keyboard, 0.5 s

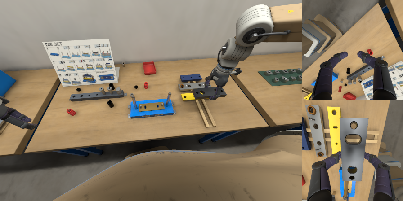R 306 421 331, 9 100 1, 10 0 -100, 49, tips 0 -33 146, 0 33 147. L -457 361 139, 0 100 0, -85 0 53, 24, tips 0 20 146, 0 -20 147. Base. Head -13 56. Camera 597, 0 83 55, 100 0 0

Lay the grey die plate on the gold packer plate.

R> a117 r23 s3 x15 L> a1 f1
